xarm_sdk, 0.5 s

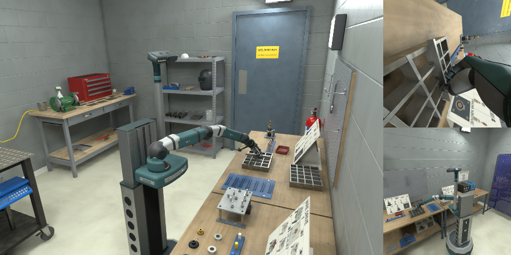R 407 760 52, 58 16 -80, -26 97 0, 2, tips 16 38 124, 21 56 126, 4 55 126. Base. Camera 1009 -1005 900, -54 78 -32, 82 56 -3
arm.set_servo_cartesian([407.4, 759.7, 52.0, 179.7, 36.9, -165.2])
arm.set_gripper_position(20)
arm.move_thumb(15.6, 37.9, 124.2)
arm.move_index(21.3, 55.6, 125.7)
arm.move_middle(4.2, 54.9, 125.6)
base.move(0.0, 0.0, 0.0)

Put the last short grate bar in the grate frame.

arm.set_servo_cartesian([407.3, 759.7, 54.5, 179.6, 36.9, -165.2])
arm.set_gripper_position(0)
arm.move_thumb(16.6, 54.9, 117.2)
arm.move_index(20.0, 43.7, 120.8)
arm.move_middle(4.3, 47.4, 122.4)
